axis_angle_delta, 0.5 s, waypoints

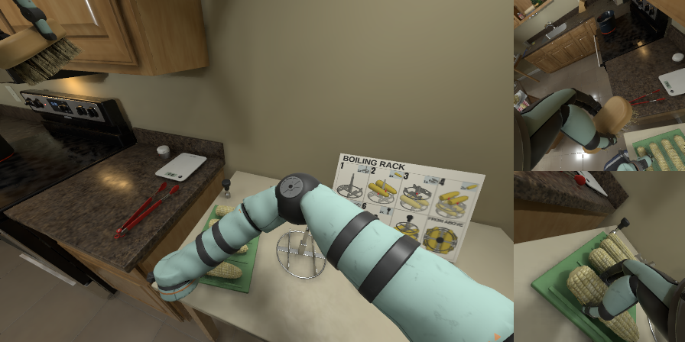R 382 124 894, 0 0 -100, 96 -27 0, 34, tips 14 14 105, 18 61 105, 3 61 105. L 417 263 1449, 18 -30 -94, 1 -95 31, 37, tips 12 -13 105, 18 -62 105, 4 -63 106. Base. Camera 119 -5 1445, 80 -7 -60, -8 -100 1

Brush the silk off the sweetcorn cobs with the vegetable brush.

right position: -0.1 0.0 0.1; rotation: 0.88 -0.41 0.23 0.2; gripper: 4.8; thumb: -0.1 -0.9 0.0; index: 0.0 1.0 0.0; middle: 0.0 1.0 0.0
left position: 0.0 -0.1 0.0; rotation: 0.98 -0.21 0.05 0.1; gripper: 2.3; thumb: 0.4 -3.0 -0.9; index: -0.1 2.0 -0.7; middle: 0.0 1.0 -0.3
base: 0.0 0.0 0.1
